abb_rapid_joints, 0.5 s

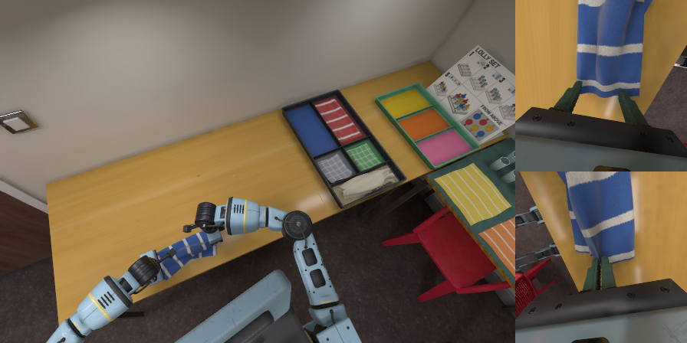R joints 127 13 -95 77 -77 92 -26, 538 -40 856, -16 -1 -99, 99 -1 -16, 5. L joints 136 44 -107 112 -97 74 -21, 532 199 845, 24 0 -97, -97 0 -24, 67. Torso joints 317. Base. Camera 251 -48 1943, 41 -22 -89, -41 -91 4
T_ROB_R: MoveAbsJ [127.4,13.4,-94.8,77.4,-76.8,91.9,-26.1], vmax, fine, tool0;
T_ROB_R: g_MoveTo 4.6;
T_ROB_L: MoveAbsJ [136.4,44.1,-107.2,112.3,-97.3,74.1,-21.0], vmax, fine, tool0;
T_ROB_L: g_MoveTo 67.2;
Set_torso [317.1];
Set_base [0.0,0.0,0.0];

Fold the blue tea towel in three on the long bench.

T_ROB_R: MoveAbsJ [129.1,17.2,-98.4,90.1,-87.5,82.6,-17.1], vmax, fine, tool0;
T_ROB_R: g_MoveTo 2.3;
T_ROB_L: MoveAbsJ [136.1,44.1,-107.5,112.4,-97.7,73.9,-20.9], vmax, fine, tool0;
T_ROB_L: g_MoveTo 67.6;
